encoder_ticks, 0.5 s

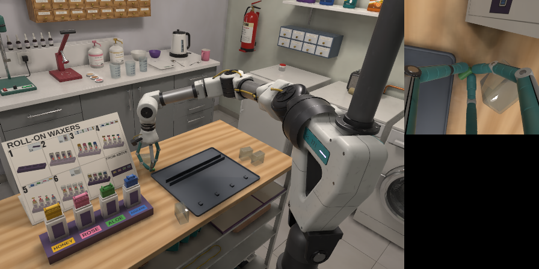R joints 48 77 -63 76 -96 74 -108, 458 -562 21, 0 0 -100, 27 -96 0, 7, tips 0 -12 198, 6 4 198, -9 5 199. Torso joints 442. Base. Camera 395 517 811, -13 -86 -49, -99 11 6
2600,2928,1327,2911,961,2889,814,7,0,-12,198,6,4,198,-9,5,199,442,0,0,2048

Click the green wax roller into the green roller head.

2606,2934,1331,2919,962,2900,816,0,0,-9,197,5,3,197,-5,1,197,442,0,0,2048
